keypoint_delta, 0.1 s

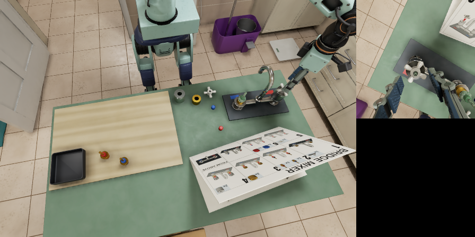R 443 601 414, 0 100 0, -58 0 -82, 55. Base. Camera 1639, 1 92 40, 100 -1 0

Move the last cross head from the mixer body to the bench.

R500507500500500500500500500 B500500500
